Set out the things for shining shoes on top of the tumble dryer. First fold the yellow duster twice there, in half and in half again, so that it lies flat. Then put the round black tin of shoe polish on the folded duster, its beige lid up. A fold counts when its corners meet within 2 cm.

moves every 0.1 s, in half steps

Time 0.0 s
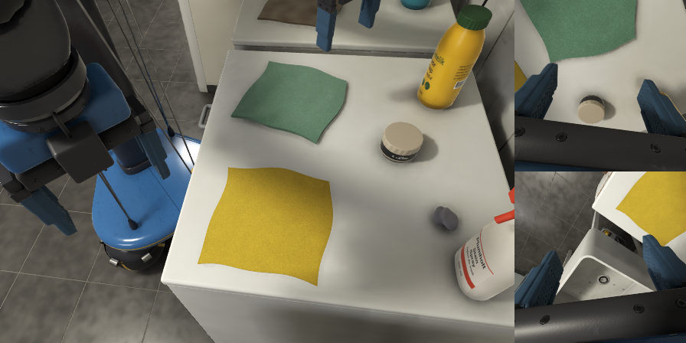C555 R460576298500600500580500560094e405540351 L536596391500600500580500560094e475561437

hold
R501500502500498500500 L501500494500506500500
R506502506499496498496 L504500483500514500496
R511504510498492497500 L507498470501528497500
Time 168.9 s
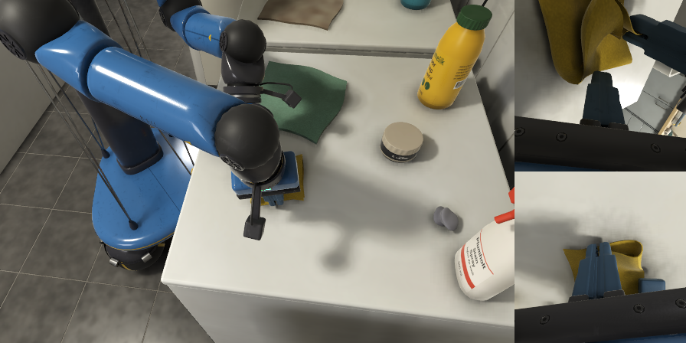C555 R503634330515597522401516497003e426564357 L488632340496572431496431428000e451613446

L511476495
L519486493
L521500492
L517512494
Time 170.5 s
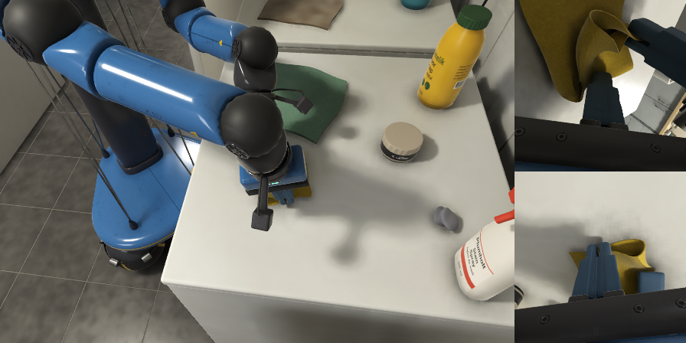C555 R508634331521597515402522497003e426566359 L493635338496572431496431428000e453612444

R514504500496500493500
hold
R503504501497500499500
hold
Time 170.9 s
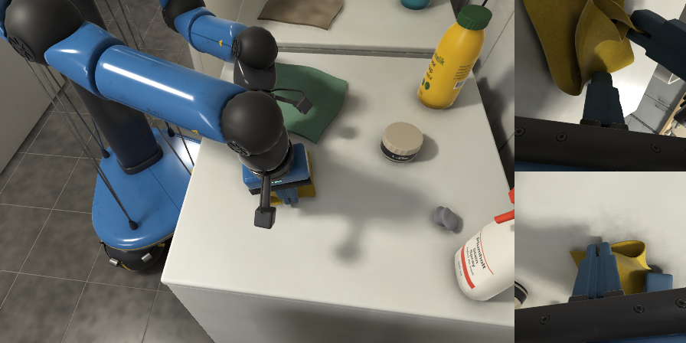C555 R509634331523596513403524497003e426567360 L493635338496572431496431428000e453612444

hold
L502490499496498500500
L502480499491496501500
L511482498491496501500
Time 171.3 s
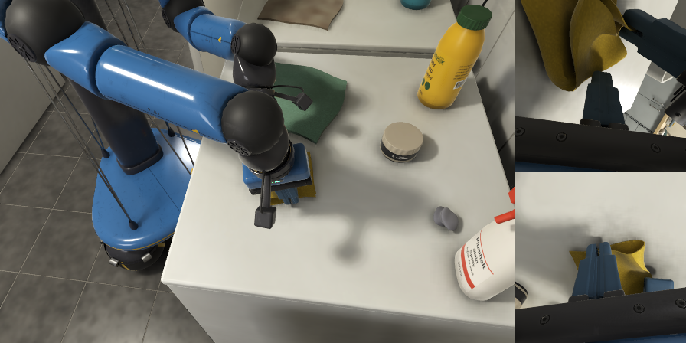C555 R509634331523596513403524497003e426567360 L494632338497569428497428431000e453612445

L519490497493496500500
L518504495496498500500
L511514495
L505516497
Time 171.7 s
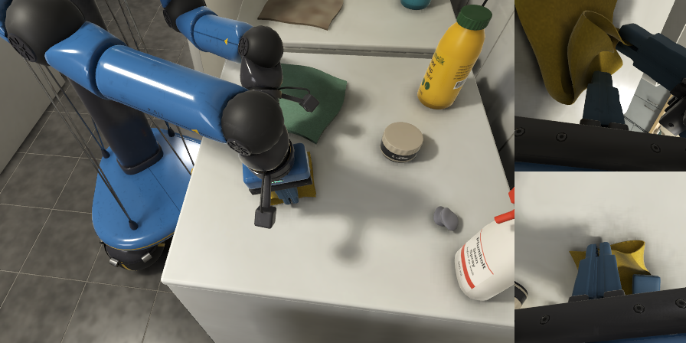C555 R510634331523596513403524497003e426567360 L497633337498567426498426433000e453612445

L502514499
L501512502
L501508502
L500506500
hold
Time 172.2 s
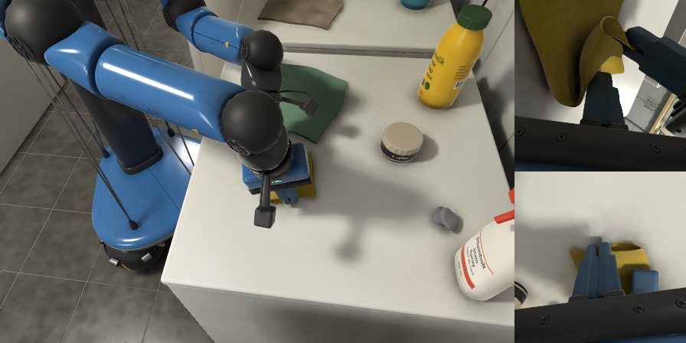C555 R509634331524596513403524497003e426567360 L497635337498567426498426433000e453612445

hold
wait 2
L496504500
L490504499
L487504499
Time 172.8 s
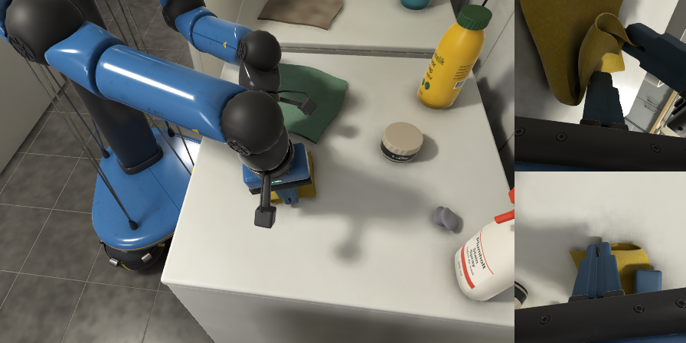C555 R510634331523596513403524497003e426567360 L496635337498567426498426433000e453612445

L485504498
L482504497
L482502497
L490502499
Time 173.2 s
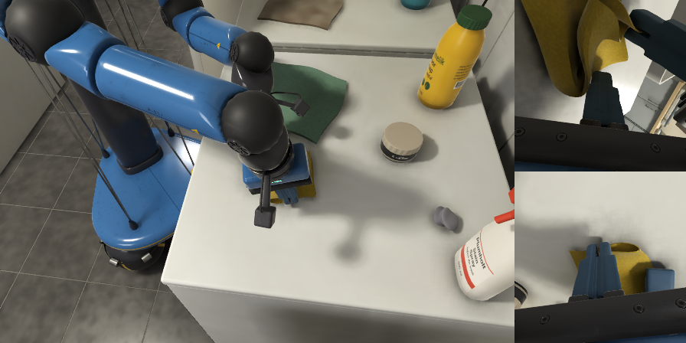C555 R509634331523596513403524497003e426567360 L493635337498567426498426433000e452612446

hold
hold
L498488501
L499474506
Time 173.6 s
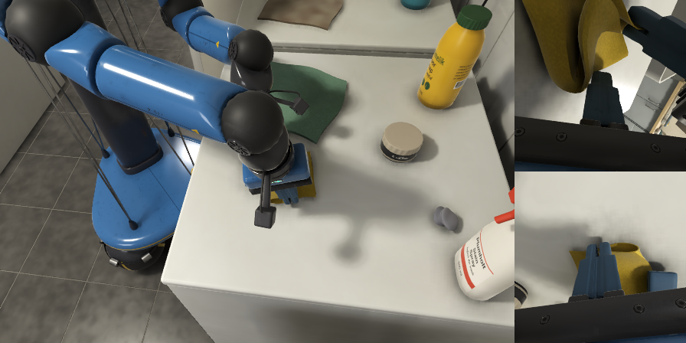C555 R509634331523596513403524497003e426567360 L492634337498567426498426433000e452612446

L504458510
L510450515
L526452522
L539460525
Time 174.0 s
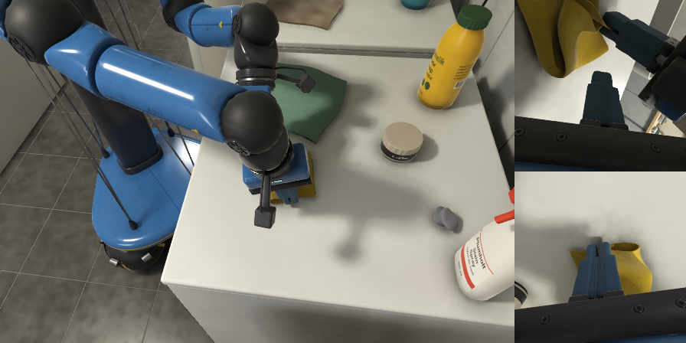C555 R509634331524596513403524497003e426567360 L495625340498567426498426433000e453612445

L542472518
L540486510
L524494504
hold
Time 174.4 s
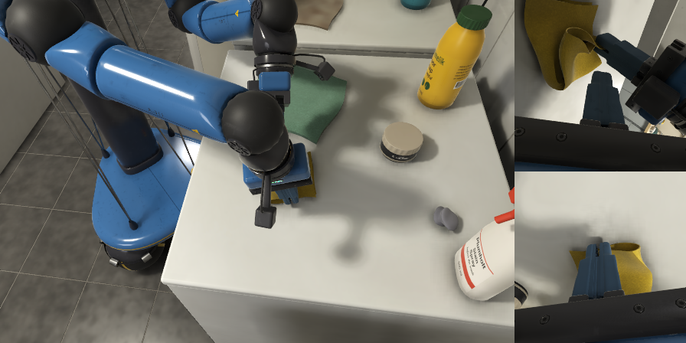C555 R510634331523596513403524497003e426567360 L503620343498567426498426433000e457611444

L500500500
hold
L499504498
L486518490
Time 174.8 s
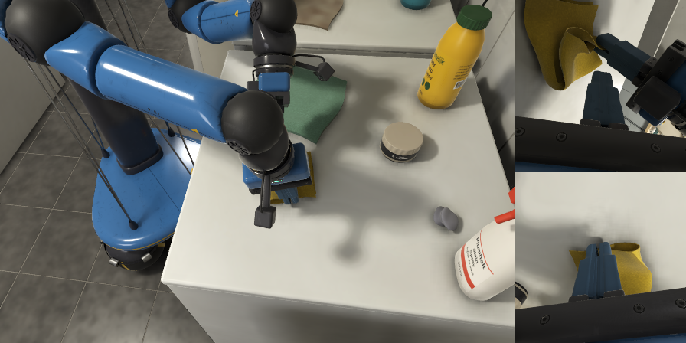C555 R509634331524596513403524497003e426567360 L502621343498567426498426433000e457611444

L474534478
L472544475
L478548481
L488540489
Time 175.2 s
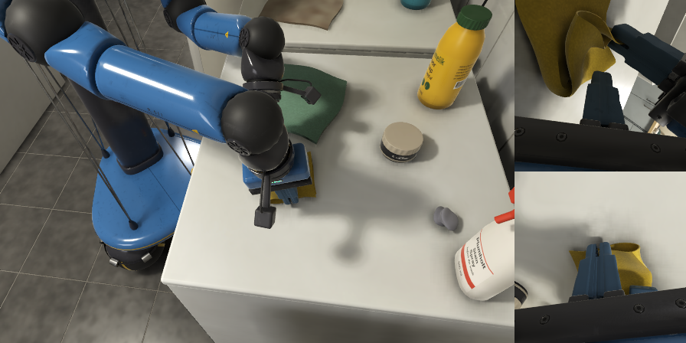C555 R509634331524596513403524497003e426567360 L497631338498567426498426433000e454612445

L497530495
L502522499
L501516502
L500508500
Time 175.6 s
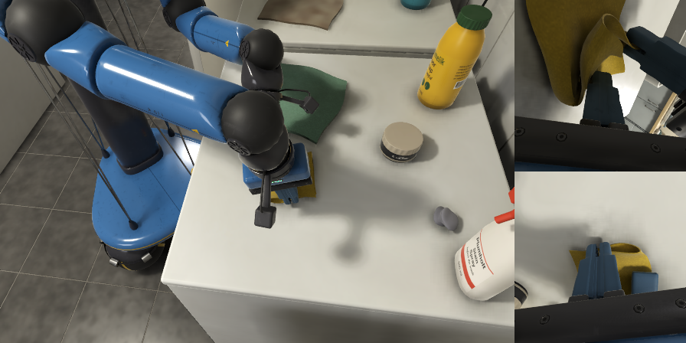C555 R509634331524596513403524497003e426567360 L497635338498567426498426433000e453612445

R500504500 L500506500
R506504501501496497500
R511506502500492493500
R513506501500492493500
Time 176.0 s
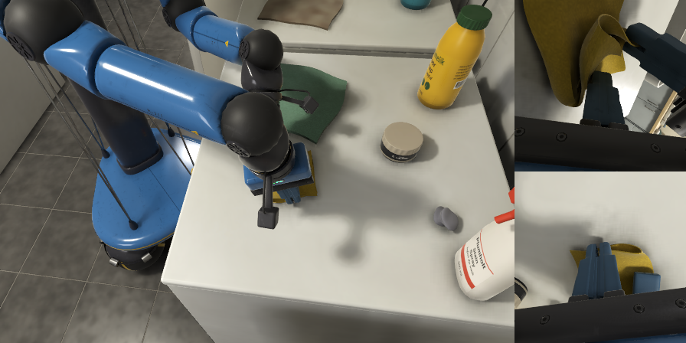C555 R511634331526596514404527493003e426566360 L497635338498567426498426433000e453612445

R513506501498492494500
hold
hold
hold
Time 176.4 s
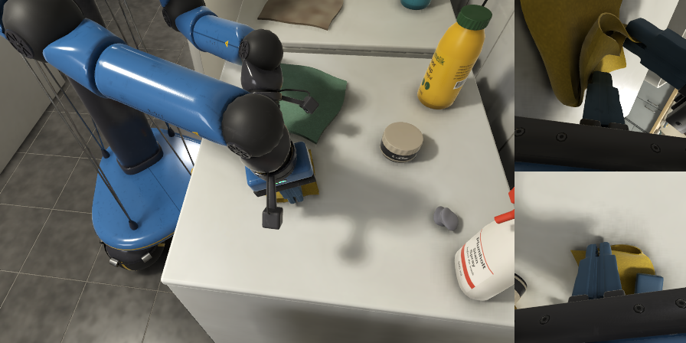C555 R511634331527595515405528491003e426565359 L497635338499567426498426433000e453612445

R503500498500500496500
R502496499501500494500 L498504501501500502500
R502494499501500494500
R502492499500500496500
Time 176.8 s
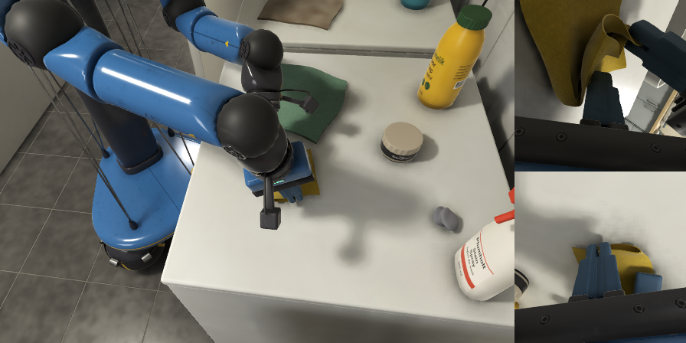C555 R511633331529594516405531490003e425569360 L497635338499567426498426433000e453612446

R502494499500502496500
hold
hold
hold
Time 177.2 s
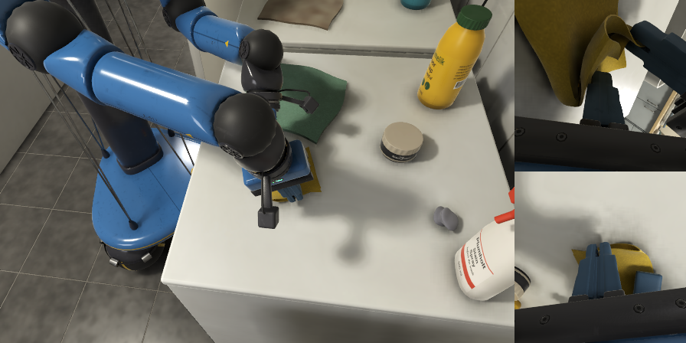C555 R511633331530594515406532491003e423571360 L497635338499567426498426433000e453612446

R503498498500500500510
hold
hold
hold
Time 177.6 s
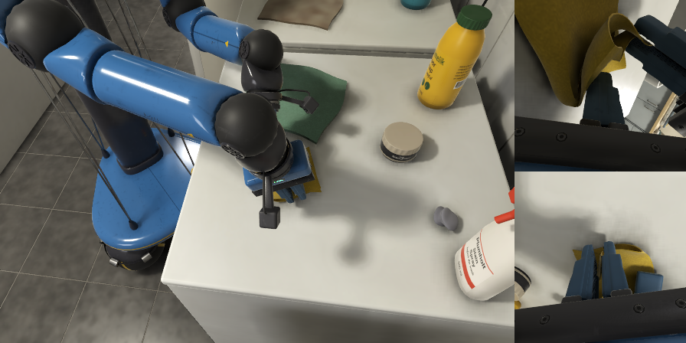C555 R512632331530594515406532491013e424570360 L497635338499567426498426433000e453612446

hold
hold
R500500500
R506500501500500496500
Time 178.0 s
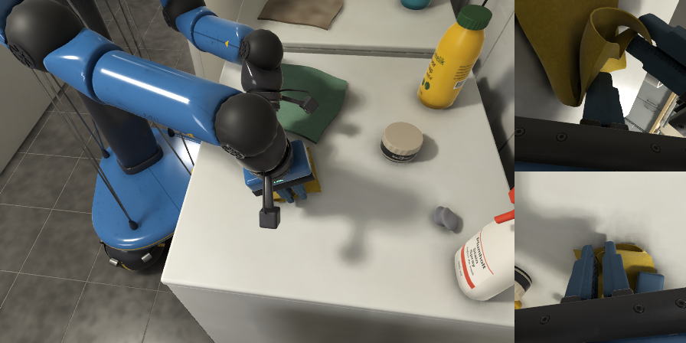C555 R512632331530594515406532491013e424570360 L497635338498567426498426433000e453612446

R514500503500500493507
R518500503502500492500
R521498503501500490510 L500504500
R522500505501500490500
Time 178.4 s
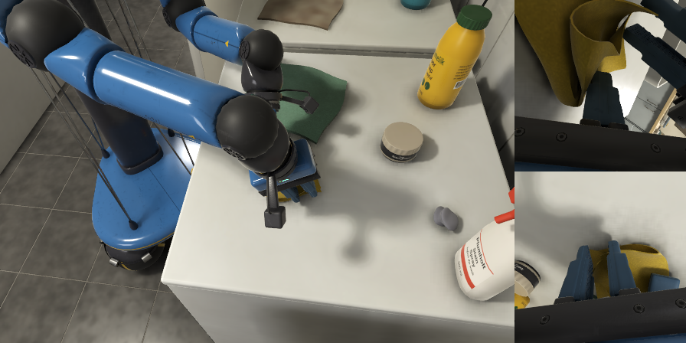C555 R516632332537591516408539491023e424569360 L497635338498567426498426433000e453612446

R520500506501500487505
R520500506500500486500
R520502506501500487500
R519500504501500487500
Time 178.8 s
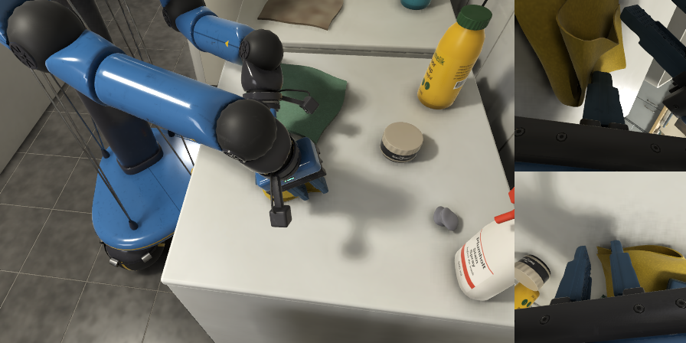C555 R520632333546587517412548491026e424570361 L497635338498567426498426433000e453612446

R517500504501500487500
R512502504501500490500
R509502504501500490500
R507502503
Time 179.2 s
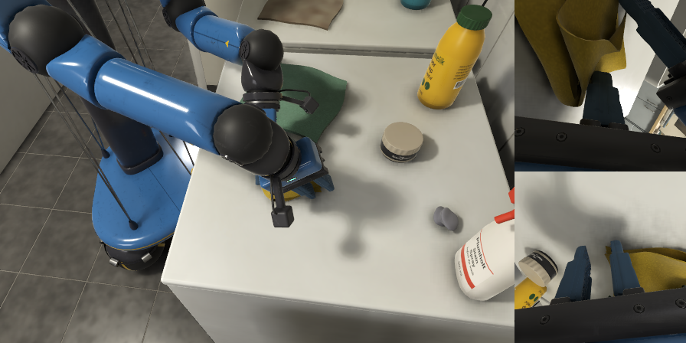C555 R523633334552583518416554492026e422573361 L497635338498567426498426433000e453612446

hold
hold
hold
R499486498500500504500
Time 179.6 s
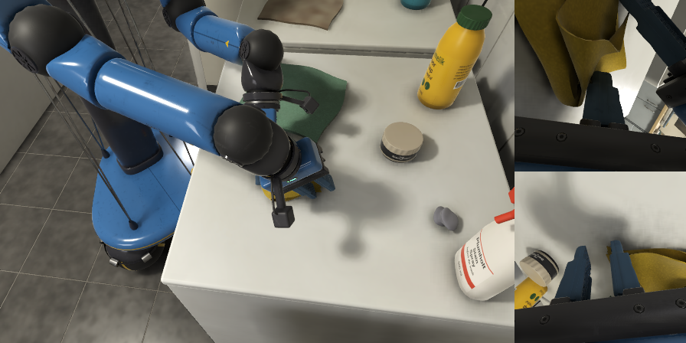C555 R523633334552584518416554492026e423573361 L497635338498567426498426433000e453612446

R496472498499500510490
R482466490498498515500
R466470484499496520481
R454476487498496523500
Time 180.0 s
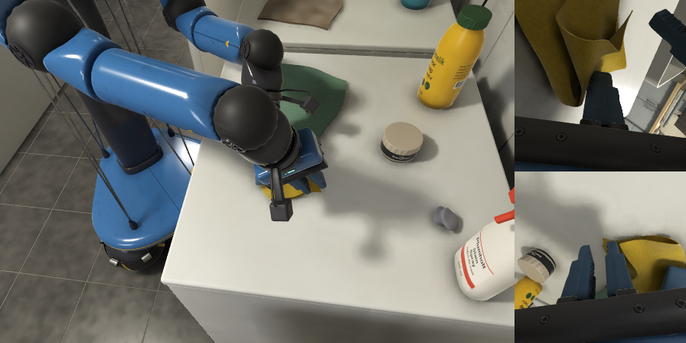C555 R518625332541589517410543490011e424570360 L497635338498567426498426433000e453612446

R442486494497496525482
R430498490496496527500
R423504480493496523500
R423512480493496519500
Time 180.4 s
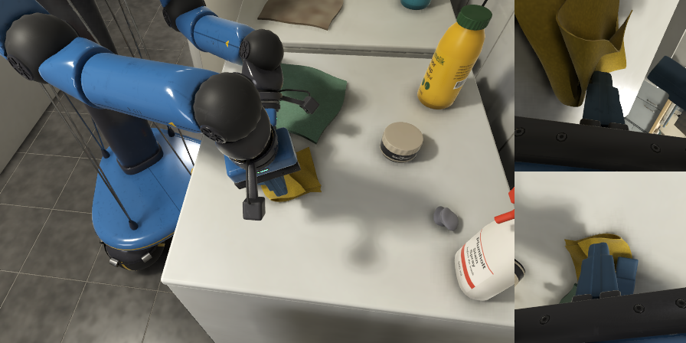C555 R503625329525596514405527486000e420575360 L497635338498567426498426433000e453612446

R432520487494496516500
R452528495
R473534503
R490532506
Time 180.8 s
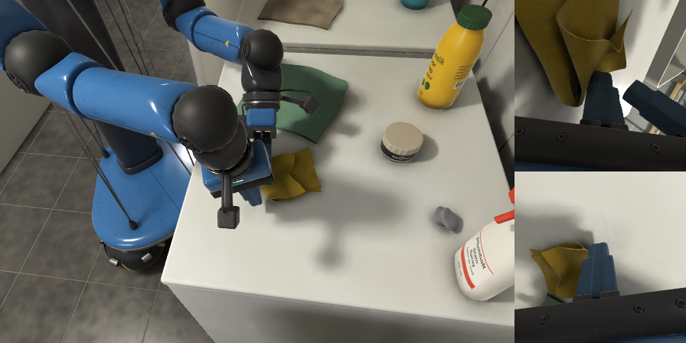C555 R494631328520597512404521484000e414582362 L497635338498567426498426433000e453612446

R504524507
R514516507
R521508508
R523502507
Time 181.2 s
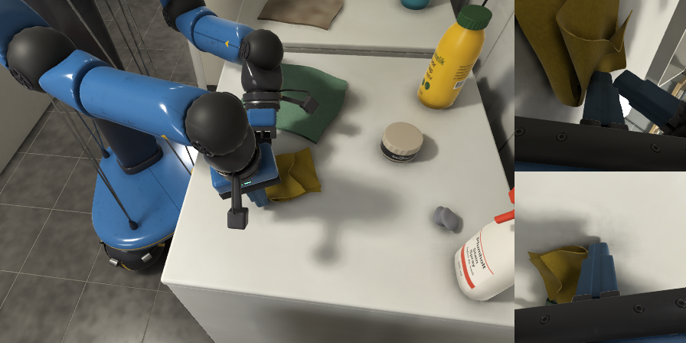C555 R497634330519597512404521484000e416581362 L497635338498567426498426433000e453612446

R523502507
R524504508
R524506508
R522508505
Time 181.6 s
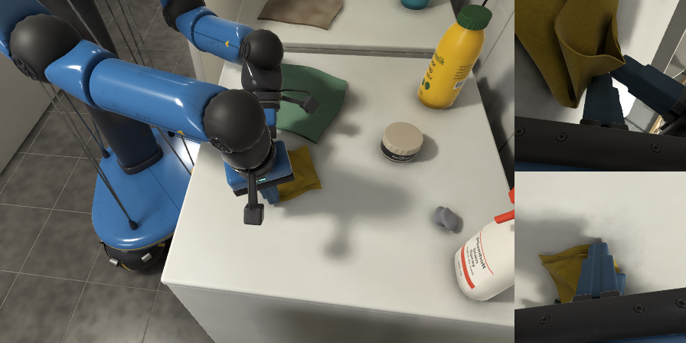C555 R502635332519597512404521484000e420577362 L497635338498567426498426433000e453612446

R518506505
R512506504
R506506501
R503504501
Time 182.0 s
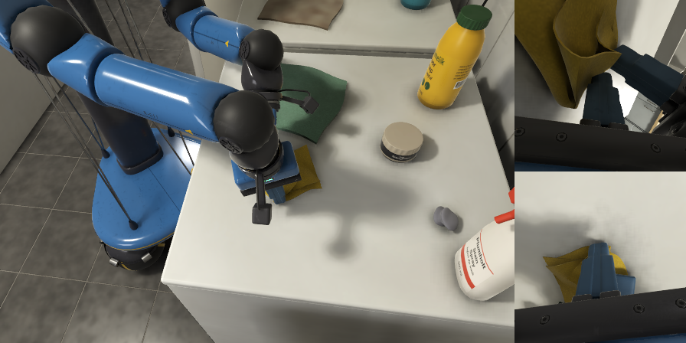C555 R504636332519597512404521484000e422573362 L497635338498567426498426433000e453612446

hold
R502502499
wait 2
L501486509
L503466519
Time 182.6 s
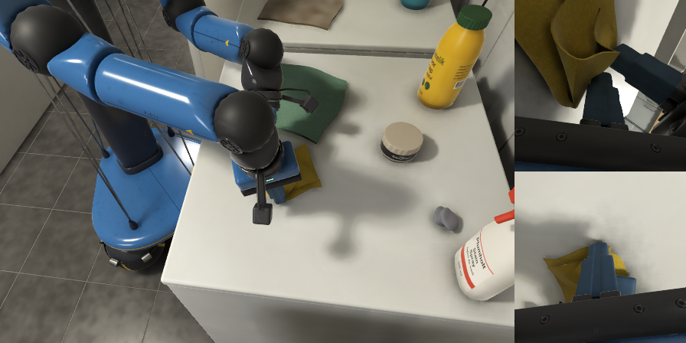C555 R504636332519597512404521484000e423573362 L497635338498567426498426433000e453612446

L512450533
R500498500 L520444542501498502500
R498486497501502502500 L526456538508490509500
R495474492503506501500 L528472525515484516500
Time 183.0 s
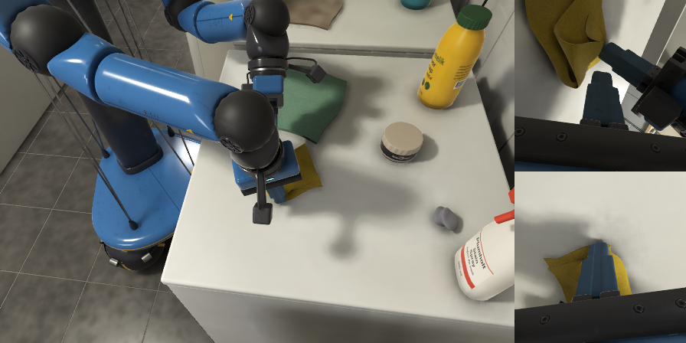C555 R504635332519597512403521484000e423573362 L501623347499569427503427431000e454612447

R492474495508516502500 L525484513517480520500
R488484503517524504500 L520494506518478521500
R488488508518530503500 L517498501518478521500
R488492508518530503500 L516498499520478520500
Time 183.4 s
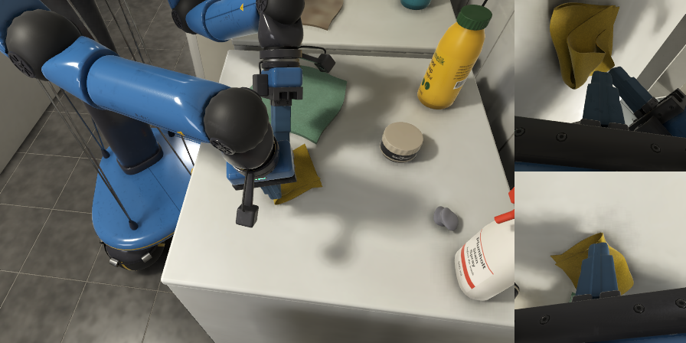C555 R502631332520596519402520503000e421574360 L506622349498578437525439425000e460610441

R490496511519530504500 L514498500520478520500
R492498510519530504500 L514500500518478521500
R490498511518530503500 L513500499518478521500
R489496509518530503500 L513500499518478521500
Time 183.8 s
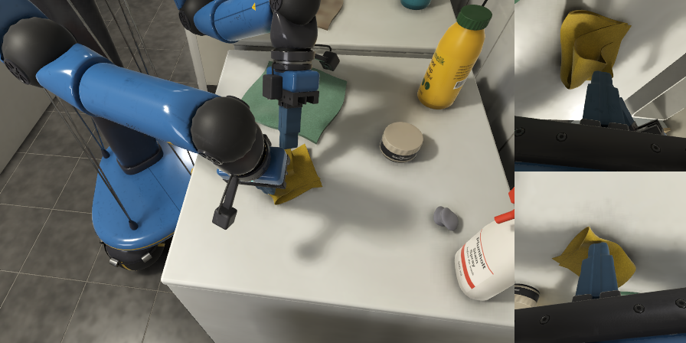C555 R500630334523594527405515528000e418577359 L509621349494585448547456423000e466606434

R492496510518532503500 L512500497518480521500
R492496510518532503500 L513500499518480521500
R490498511519530504500 L513500499520478520500
R492498510519528504500 L513500499520478520500
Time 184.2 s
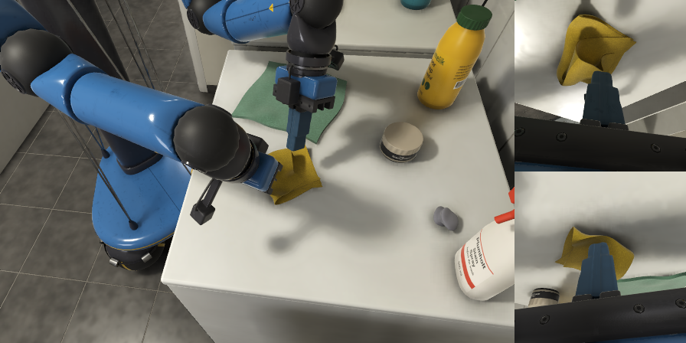C555 R498629336528590534414507551000e415581359 L512622348487590459565477428000e472601427

R493496507515526502500 L512498497517478520500
R493498507513522501500 L512498497517480520500
R496498505508512502500 L511498498515482516500
R499500503504504500500 L509498499510486512500
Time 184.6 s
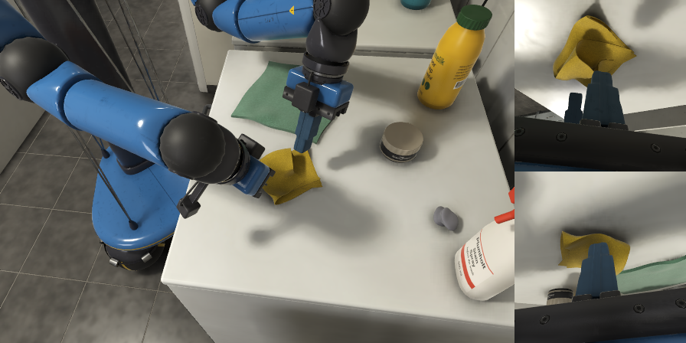C555 R497629338532587538424500564000e412584360 L515622347479593469577496437000e477596421

R500500500 L504500500505492508500
hold
R500498500 L498498501
hold
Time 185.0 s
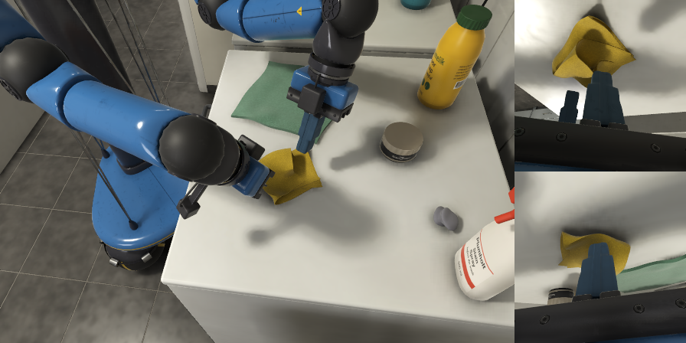C555 R497629338532586538424500565000e412584359 L515622347477593470580500440000e479595421

R498498501498500501510 L500500500500502500500
R494502499494506506507 L503508493500512500500
R490504499490512514509 L507514486498524501500
R487504499487518518500 L509516480497530502500
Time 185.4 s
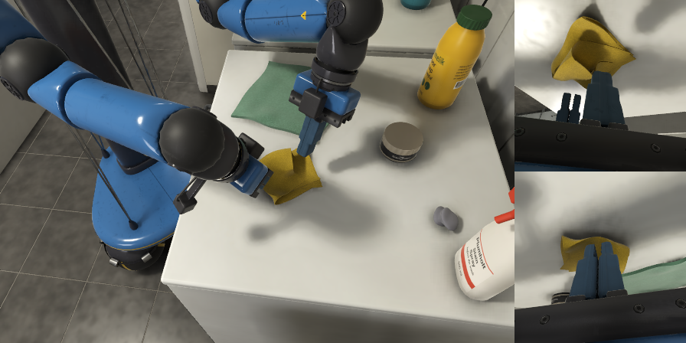C555 R496629337530589533427499568010e412585361 L516623346474592472574501432000e480593419

R487504499486520519500 L510518479497534502500
R483506499485520521500 L512520478498536501500
R483504499485520521512 L512520478498534501500
R483504499484520520500 L511524481497532502500
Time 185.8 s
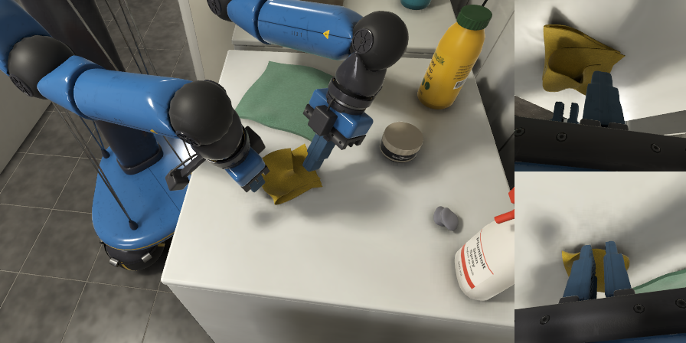C555 R493630337520596519439497579017e412586365 L519628341465591479553501415000e486585412

R483504499484520520504 L509528485497528502500
R483502499485520521500 L506530491498516501500
R483502499485520521503 L501528497
R486502500486518519500 L500522500
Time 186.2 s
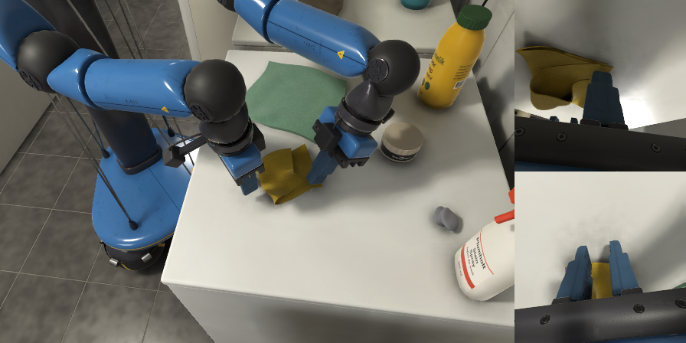C555 R489631337508599507450498587024e414586368 L520634339461590483541500409000e489579409

R487502501490514514500 L501514502
R493512500495508508500 L501506502
R497524499
R502524499
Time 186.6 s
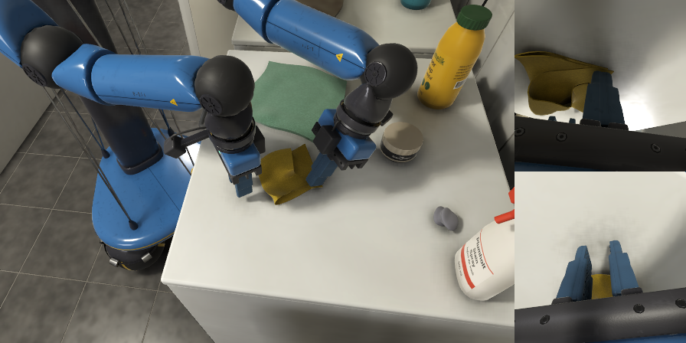C555 R487634337500600500458500591024e415586370 L520635339462591482542499409000e489579409

R506520501 L498508501
R509510504
R513502506
R516496506
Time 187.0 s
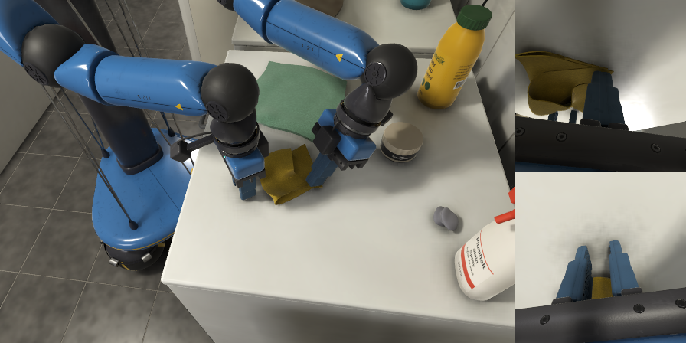C555 R489637337500600500458500591024e416585370 L520635339462591482542499409000e489579409

R516492506501500497500
R519490507501500494500
R519490507501500494500
R520492509502500496500
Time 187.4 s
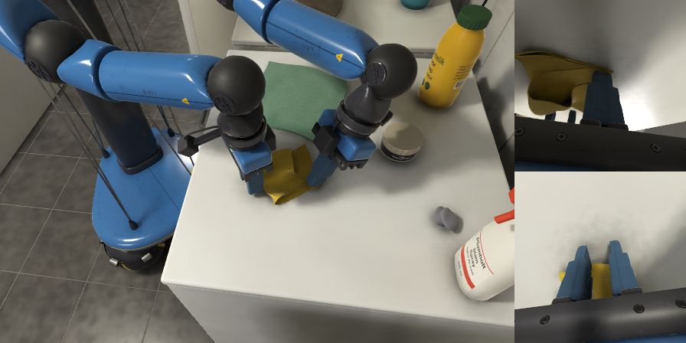C555 R492634339503600501458500591024e418583370 L520635339462591482542500409000e489579409

R520496509502500496500
R521498508503500493500
R521500508505500492500
R520502509503500493500
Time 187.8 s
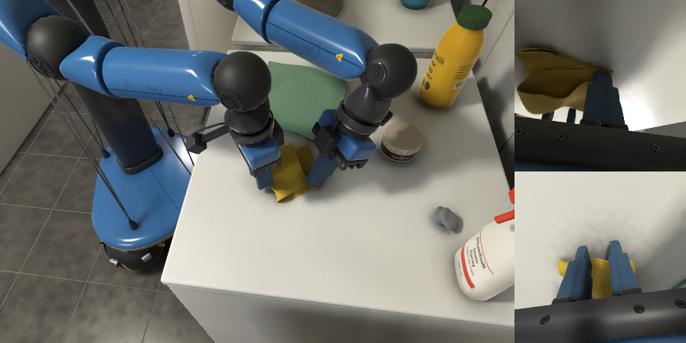C555 R497634341507600504458500591024e419582370 L520635339462591482542499409000e489579409

R517506508502500496500
R513508506
R509506504
hold
